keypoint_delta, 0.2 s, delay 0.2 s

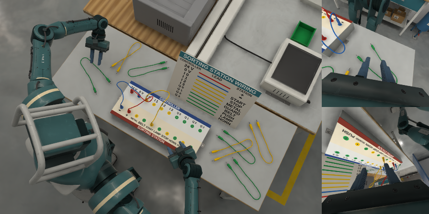R 75 1324 202, -28 77 58, -90 0 -43, 50. L -331 1387 658, -21 71 -68, -96 0 30, 31. Base. Camera 1511, 1 96 28, 100 -1 0

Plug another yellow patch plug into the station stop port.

R500500500 L500500500 B505504479
